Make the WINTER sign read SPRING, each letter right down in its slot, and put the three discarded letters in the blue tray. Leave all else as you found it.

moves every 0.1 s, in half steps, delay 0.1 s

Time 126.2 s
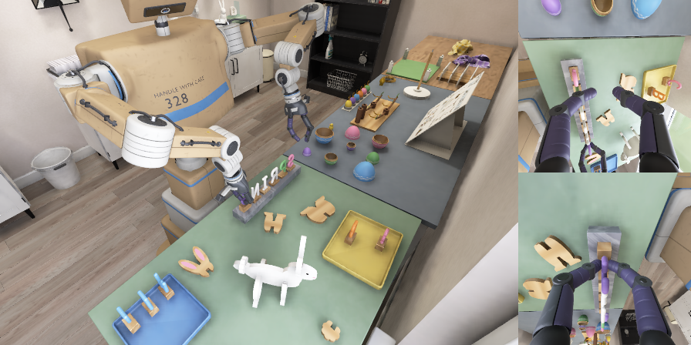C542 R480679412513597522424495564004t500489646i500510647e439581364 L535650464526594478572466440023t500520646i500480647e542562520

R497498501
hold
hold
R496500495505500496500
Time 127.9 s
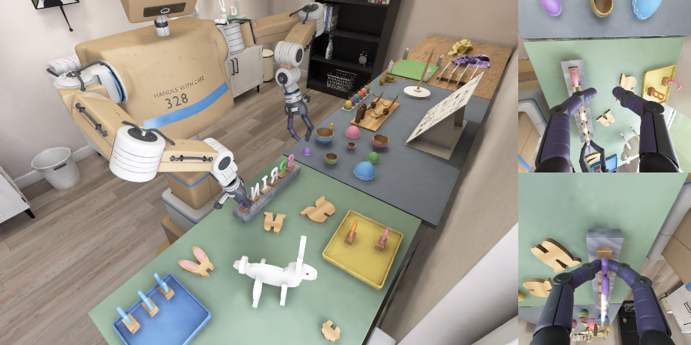C542 R480682411517594529423494564004t500490645i500510647e434585359 L537649466526594478572466440023t500520646i500480647e542562525

Rt500495500i500505500 L559464593512498493500e480474592
Rt500482500i500518499 L561462600513496492500e476482595
Rt500477500i500524499 L559464593513496492500e476498585
Rt500482500i500519499 L545472570510498495500e481506559
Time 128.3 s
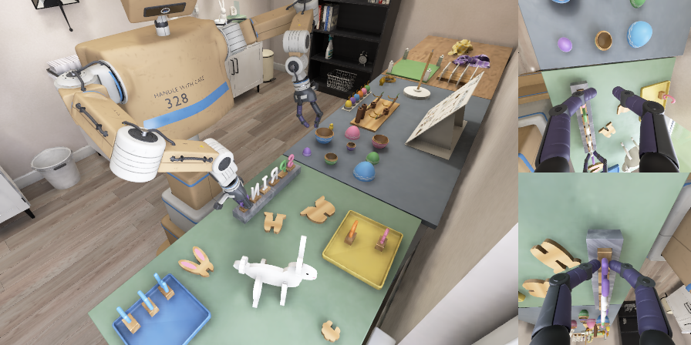C542 R479682411517594529423494564026t500478646i500520647e434585359 L549643485531594485572467439023t500520646i500480647e537559545

R497494498t500492500i500510500 L528482545e486508536
R497478498 L514490523e492502516
R497458501 Le498500503
R497436498497500501500 L497496501
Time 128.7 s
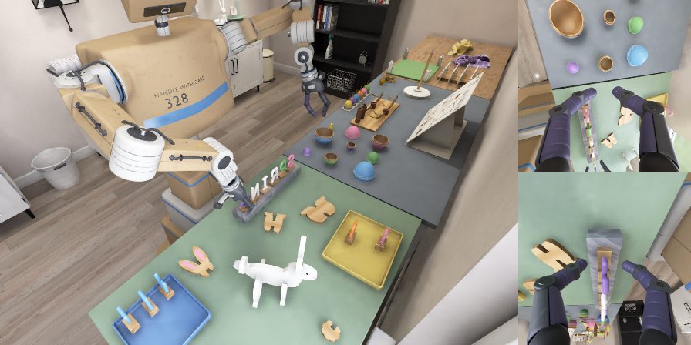C542 R479679411517594529423494564053t500465646i500535647e434582358 L555640493532594488572468438023t500520646i500480647e535559551

R494420494496500499500
R486414477488500497500
R477412454478502493500e479416489
R468408429465504487500e469404489
